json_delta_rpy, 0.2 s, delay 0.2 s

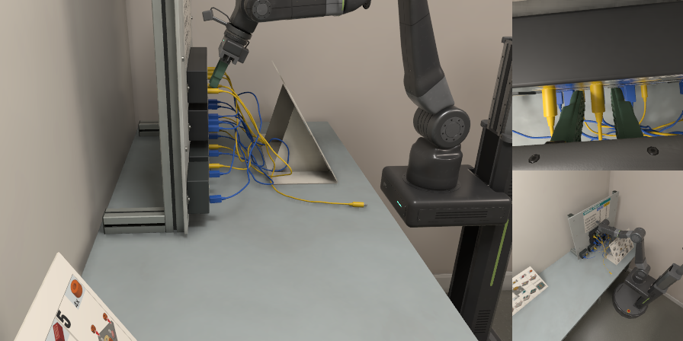R 700 3 289, 44 -1 -90, 0 -100 1, 26. Base. Camera 714 1318 613, -9 -91 -40, -100 9 2

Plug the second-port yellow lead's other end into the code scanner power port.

{"arm": {"position": {"x": -23.6, "y": 12.4, "z": 7.0}, "rotation": {"roll": -0.1, "pitch": -0.1, "yaw": 10.4}}}
